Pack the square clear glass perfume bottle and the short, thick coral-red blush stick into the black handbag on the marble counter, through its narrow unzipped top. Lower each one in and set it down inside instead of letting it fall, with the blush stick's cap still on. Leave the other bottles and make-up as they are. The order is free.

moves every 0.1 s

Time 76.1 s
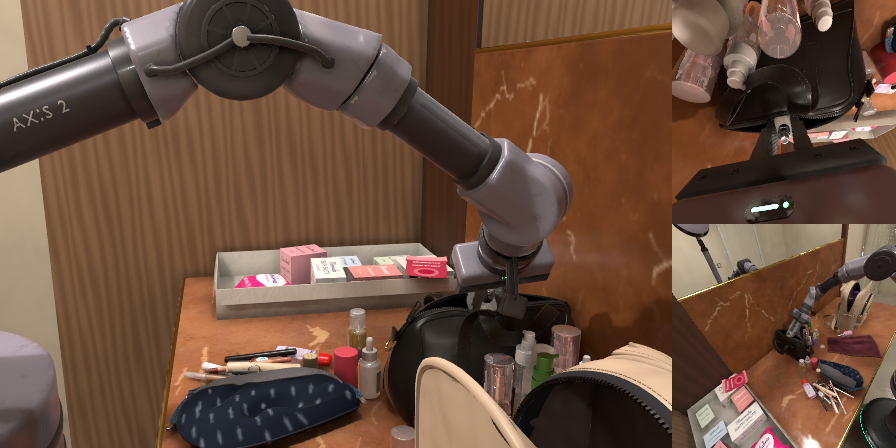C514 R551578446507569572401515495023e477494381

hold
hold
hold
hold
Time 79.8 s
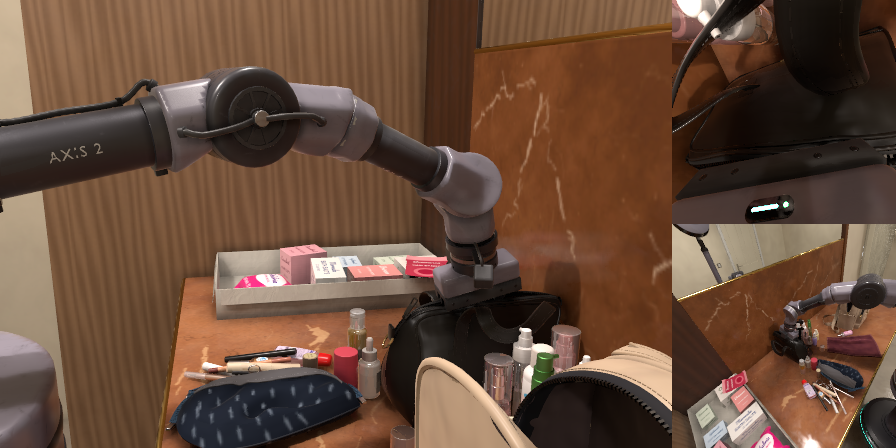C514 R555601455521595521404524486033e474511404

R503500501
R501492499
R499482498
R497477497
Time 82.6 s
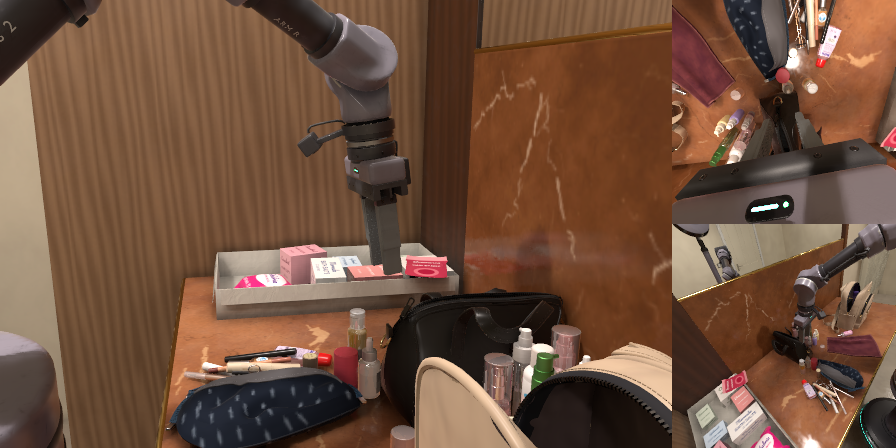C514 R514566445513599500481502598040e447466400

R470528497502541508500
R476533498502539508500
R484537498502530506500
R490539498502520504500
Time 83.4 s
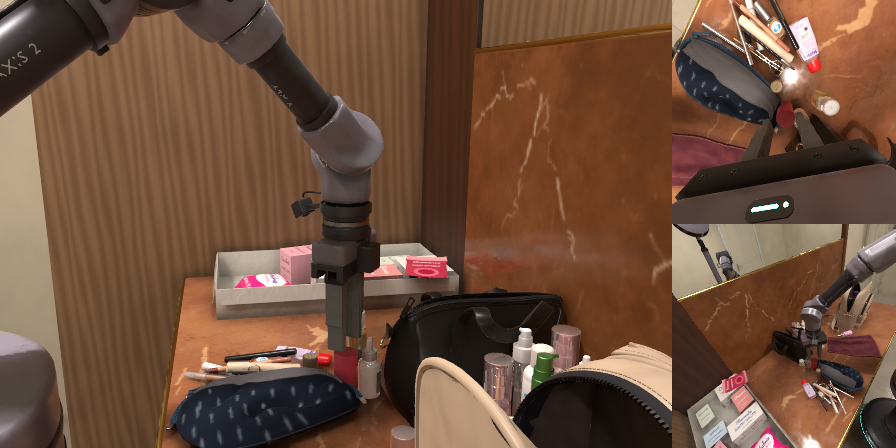C514 R502592443500600500546500589040e453474405

hold
hold
R498506503500500500503
R497513505
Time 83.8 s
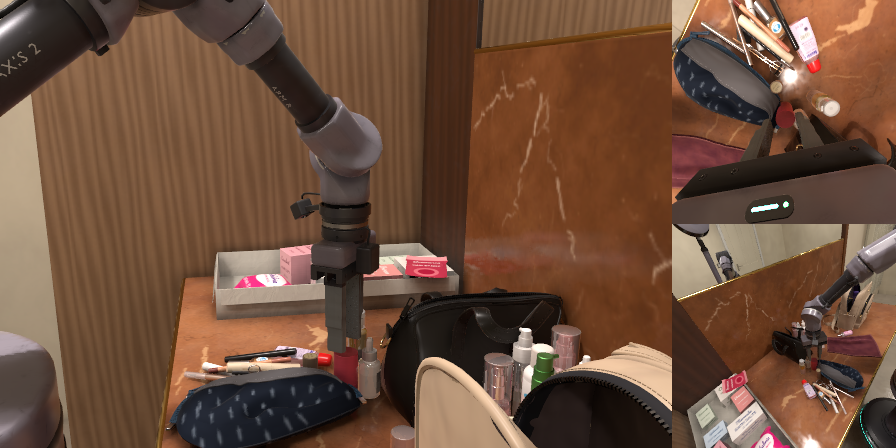C514 R501593444500600500545500589040e453474406

R498517503
R499519500
R500517500
R500513500500500500490
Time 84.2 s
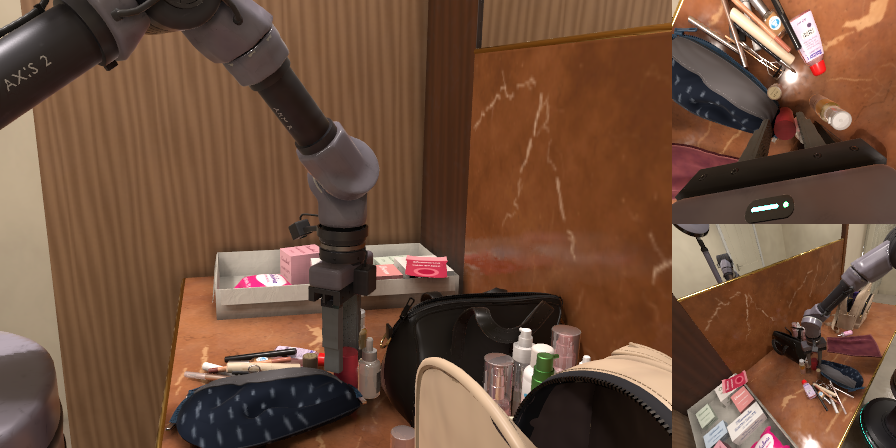C514 R501600444500600500545500589043e455478408

R500507500
hold
hold
R500501500
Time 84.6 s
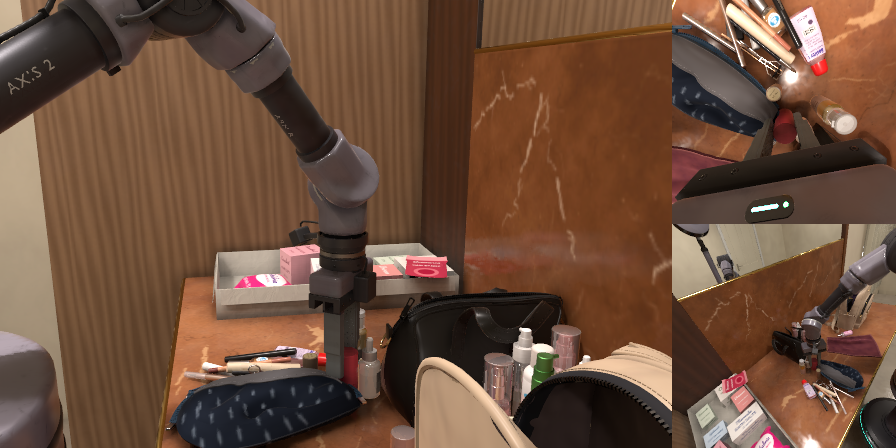C514 R501602444500600500545500589034e456479408

R500507500
R500513500
R500517500
R500520500
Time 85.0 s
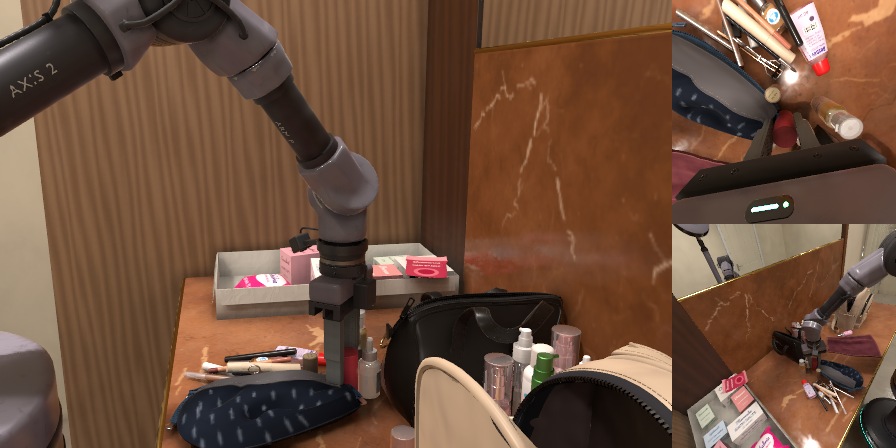C514 R501605445500600500546500589034e457481409

R500521500
R500522500
R500516499501500500507
hold
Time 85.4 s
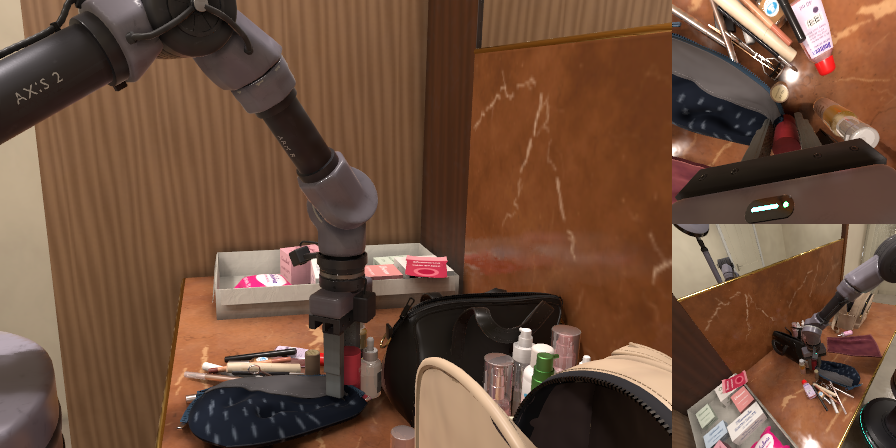C514 R501610445501600500545499589037e458484410

R499509499500500501500
hold
hold
hold
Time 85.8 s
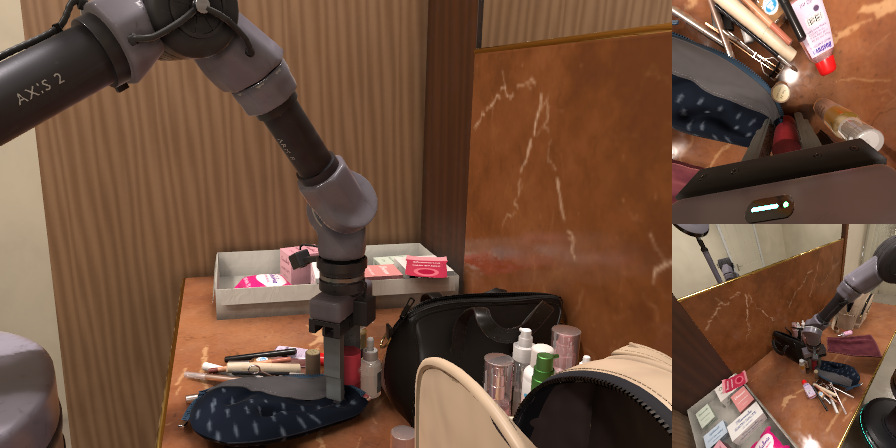C514 R501611445501600500545499589037e458485410

hold
R498506498500500501514
R497506496500500501517
R498502496
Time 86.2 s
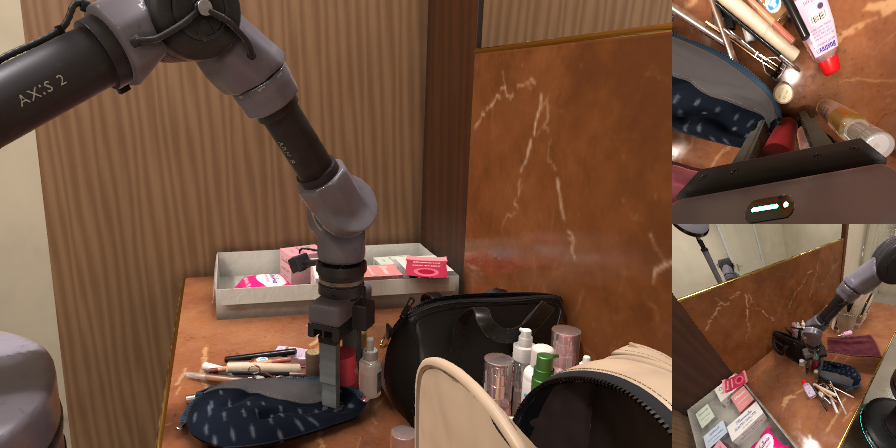C514 R500612444500600500545500589054e458485410

R498501496500500500508
R499501496
R499500496
hold
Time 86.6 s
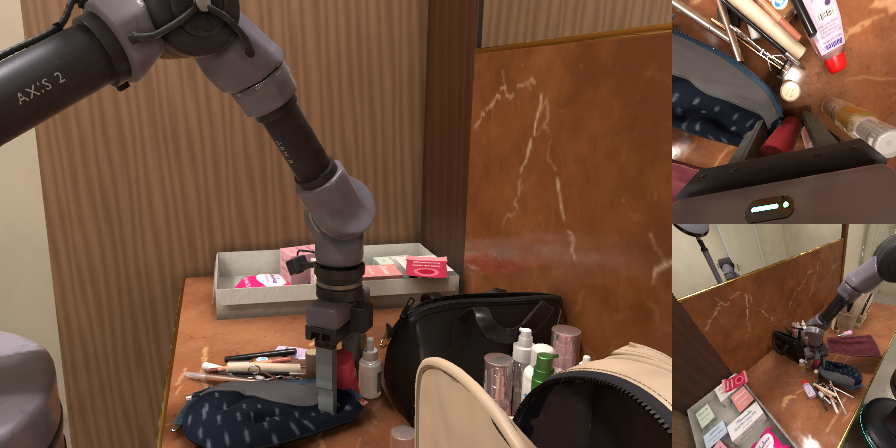C514 R500612442500600500545500589062e458484410

hold
hold
hold
hold
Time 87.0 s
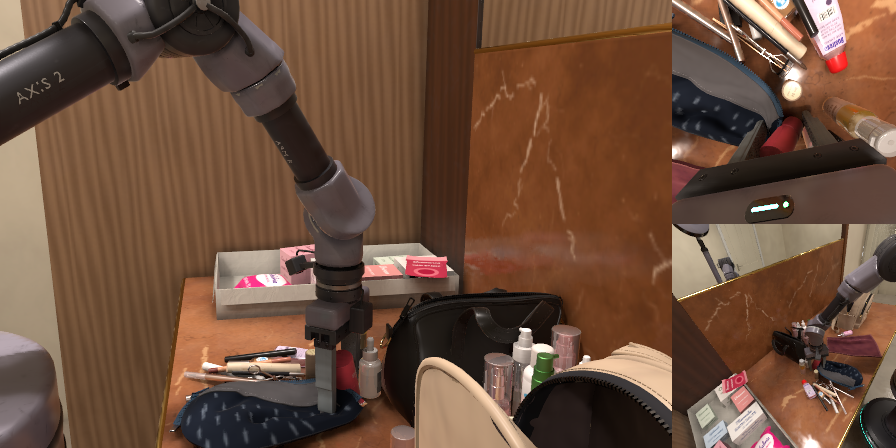C514 R500612442500600500545500589062e458484410

hold
R498500498500500500489
R497500496500500500478
R498499495
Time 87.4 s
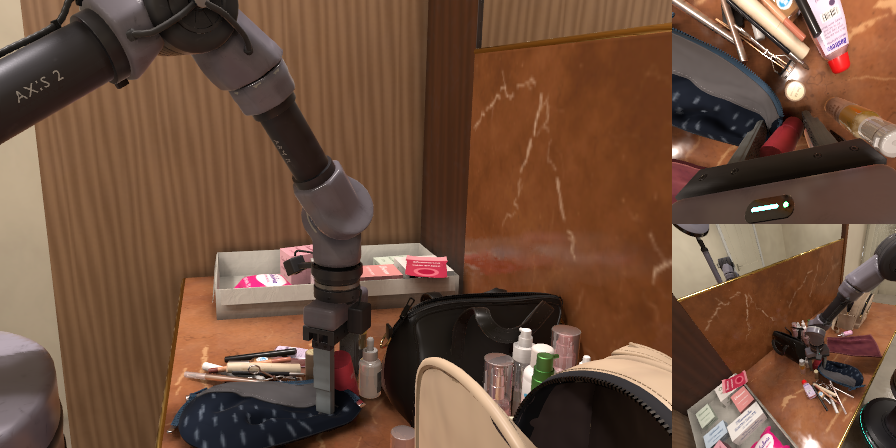C514 R499612441500600500545500589062e458483409

R498498495
R499496497
R500493500
R500486500
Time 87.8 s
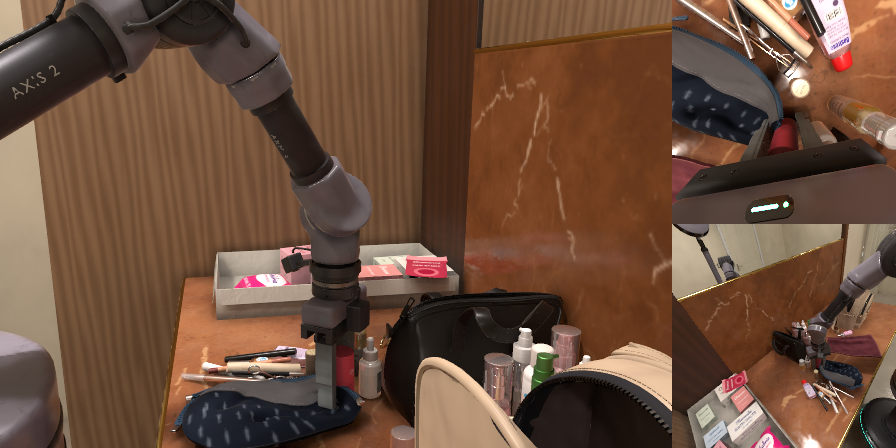C514 R499610440500600500545500589040e457481408

R499479500
R500474500
R500472500
R500473500
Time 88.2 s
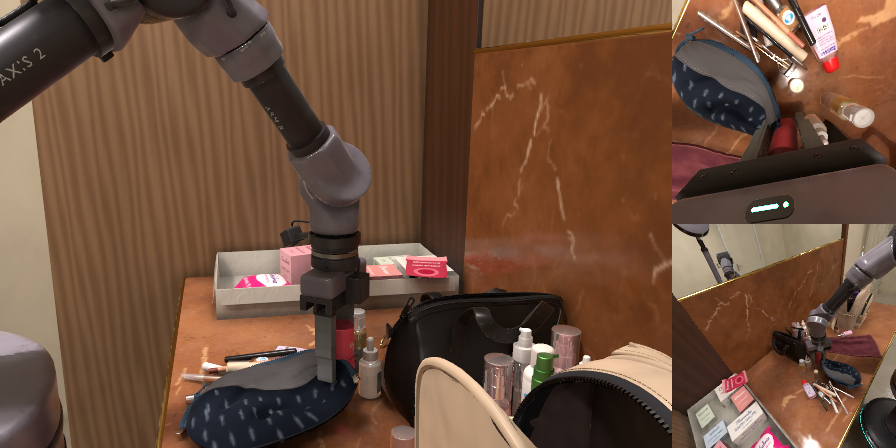C514 R498599440500600500545500589040e453474405

R500475500
R500485500
hold
hold
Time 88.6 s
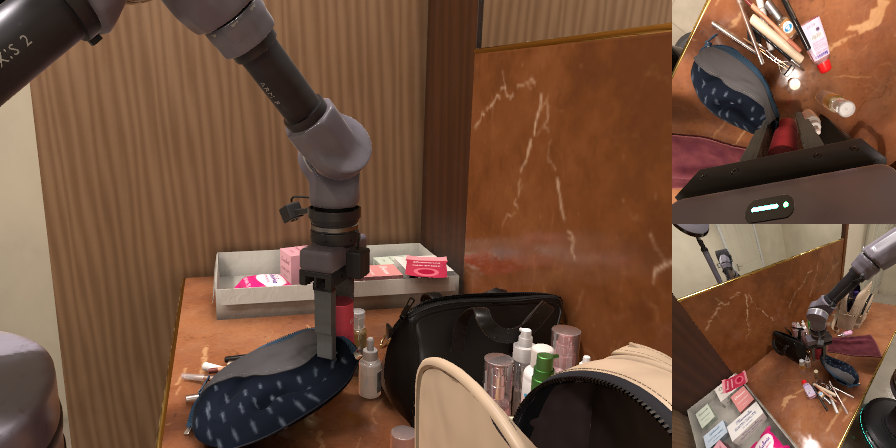C514 R498592440500600500545500589040e451471403

R500500500
hold
hold
hold
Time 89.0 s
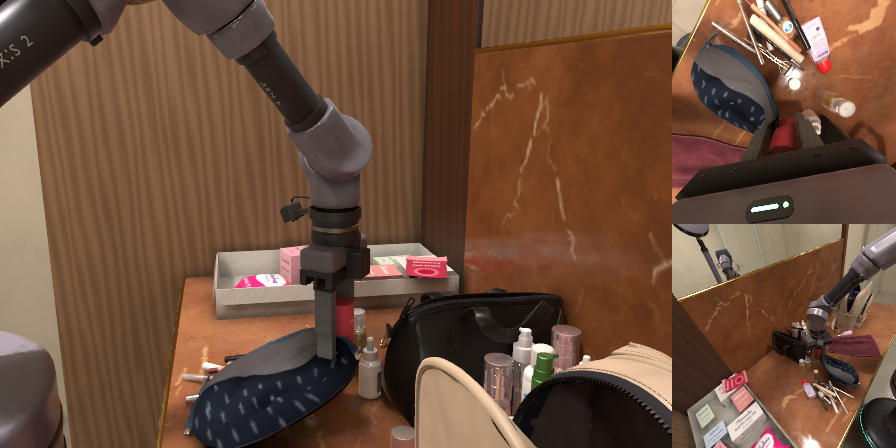C514 R498592440500600500545500589040e451471403

hold
hold
hold
hold
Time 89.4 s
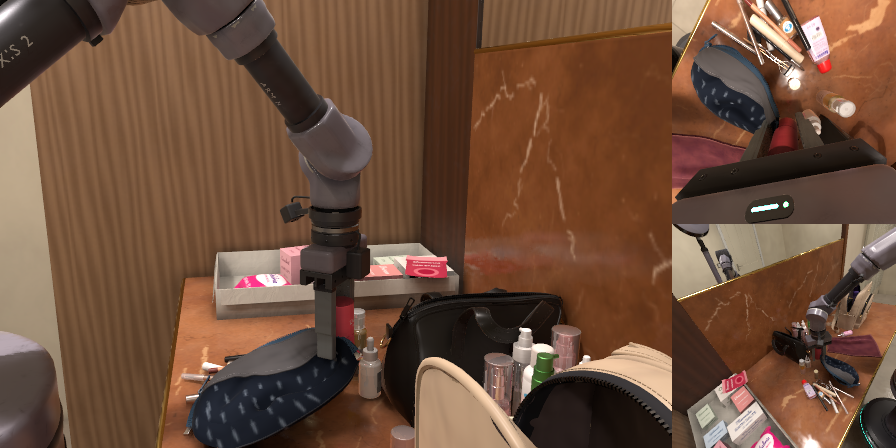C514 R498592440500600500545500589040e451471403

hold
hold
R500510500
R500520500
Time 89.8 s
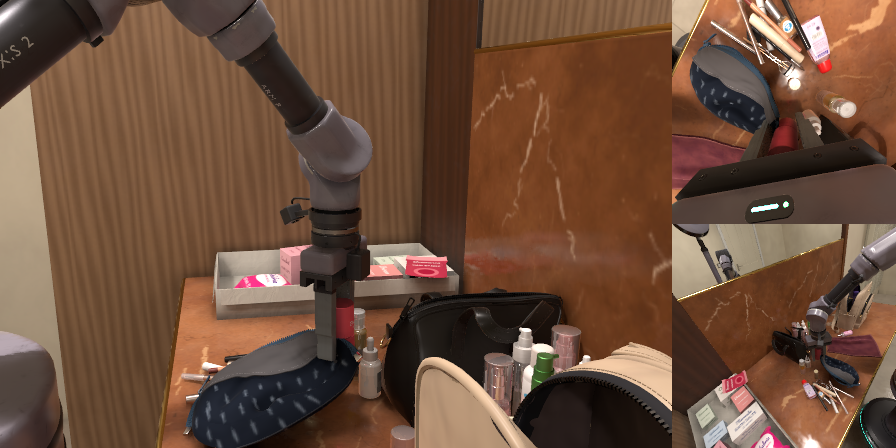C514 R498594439500600500545500589040e452472404

R500525500
R500527500
R500526500
R500523500
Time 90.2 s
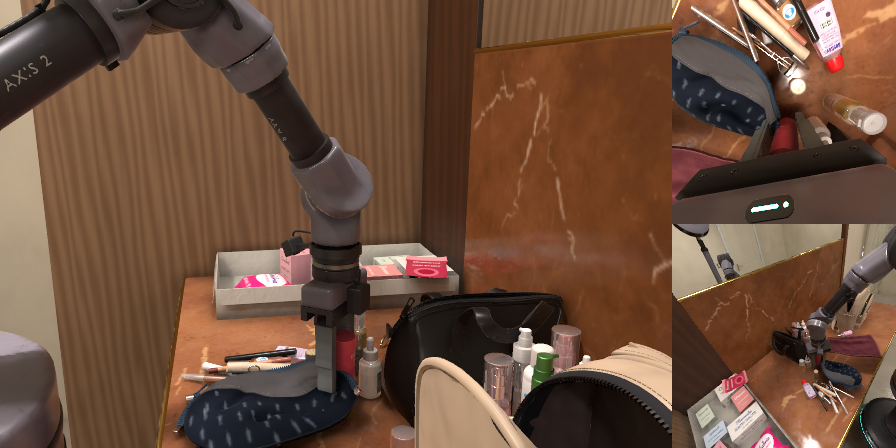C514 R498606439500600499545501589040e456479407

R500518500
R500513500
R500509500
R500505501501500500507
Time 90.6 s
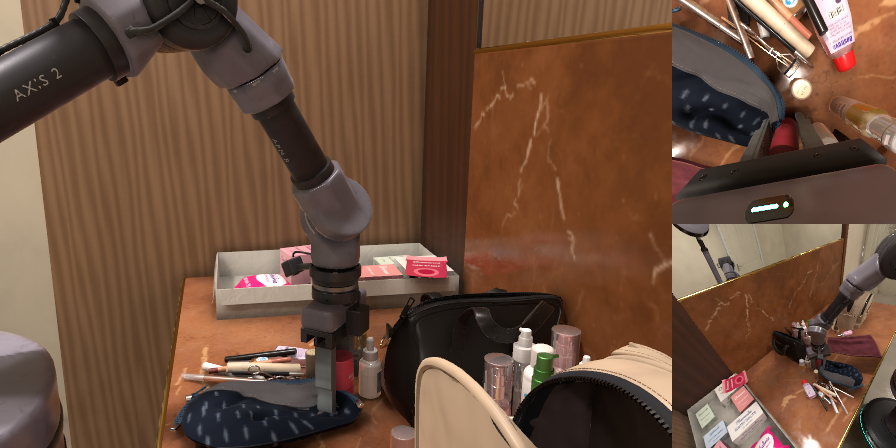C514 R498612439500600500545500589040e458483409

R501503502
R502502502500500500513
R502502503
R501501503
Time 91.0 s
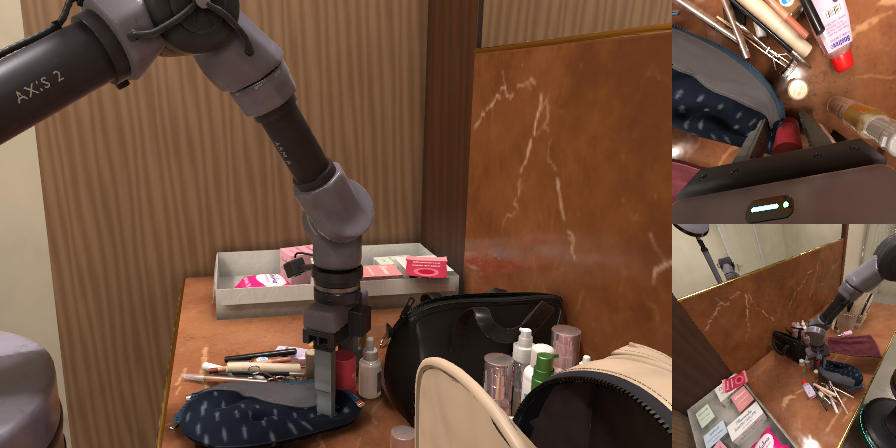C514 R499613440500600500545500589054e458484409

R501498502
R501495501
R500489501
R500483501
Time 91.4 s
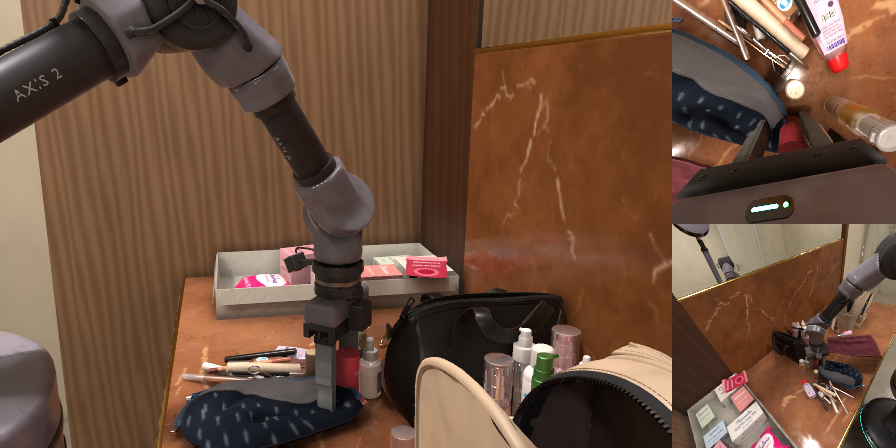C514 R499610441500600500545500589054e457482409

R500477500
R500473499
R500472500
R500474500
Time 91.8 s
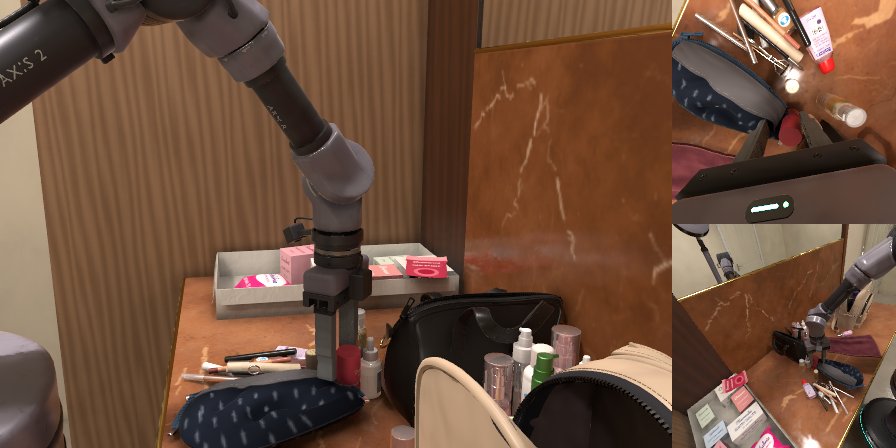C514 R499598441500600500546500589054e454475406

R500480500
R500486500
R500493500
hold
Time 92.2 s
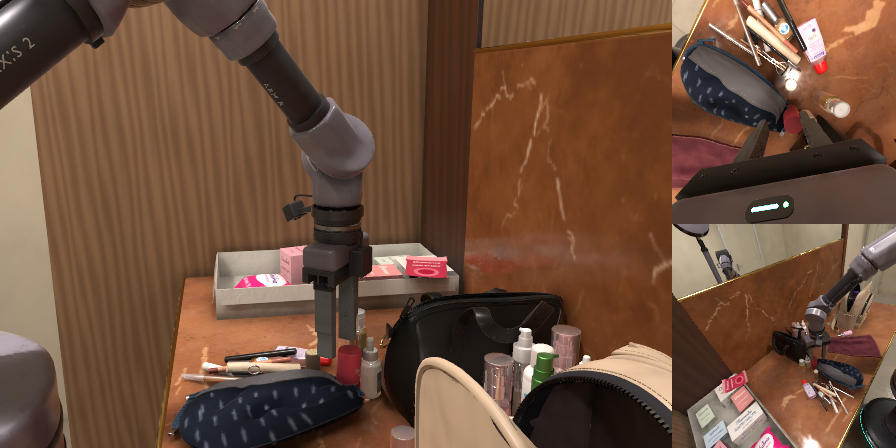C514 R499592441500600500545500589053e451472404

R500500500
hold
hold
hold
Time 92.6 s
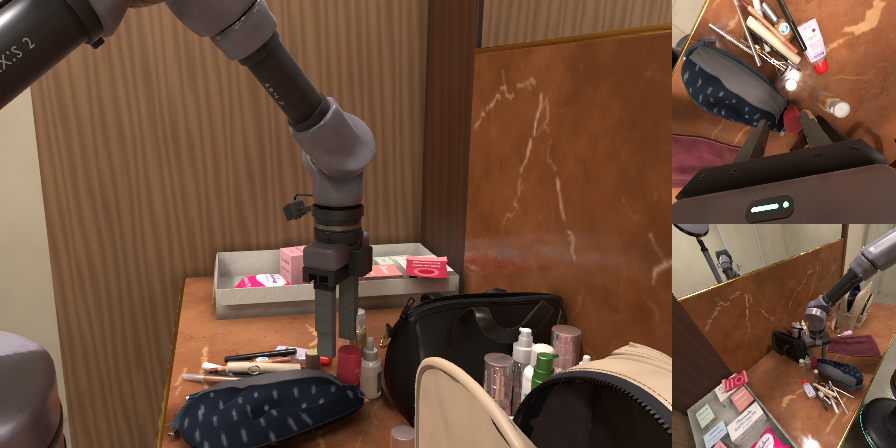C514 R499592441500600500545500589053e451472404

hold
hold
hold
R504502504500497500493
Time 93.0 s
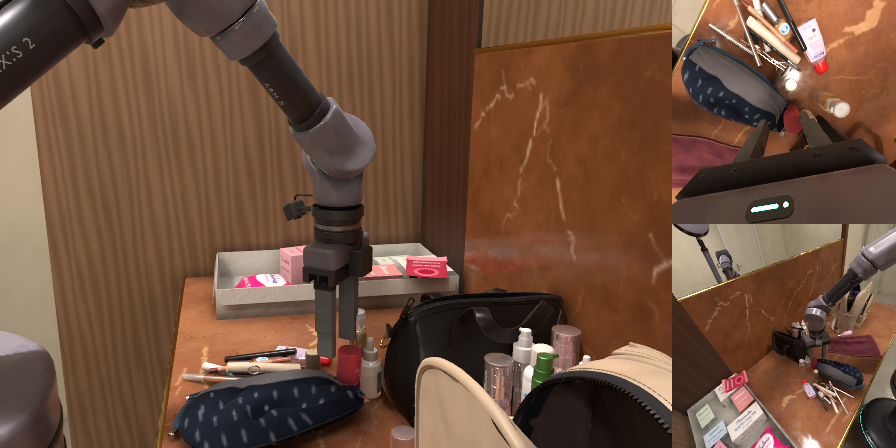C514 R499592441500600500545500589053e451472404

R508505507500494500491
R507508507500494500500
R505510505500495499500
R502512502
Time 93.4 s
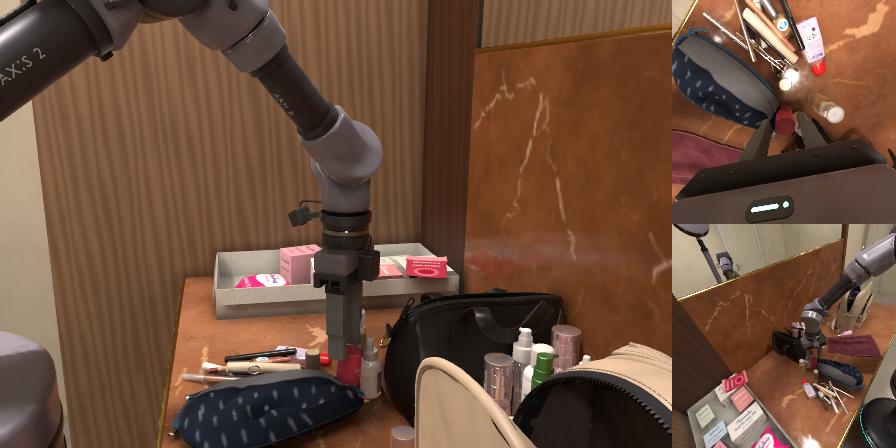C514 R502595444500600500538500593044e454476406

R501513501
R500510500
R500507500501500500460
R500504500501500500460
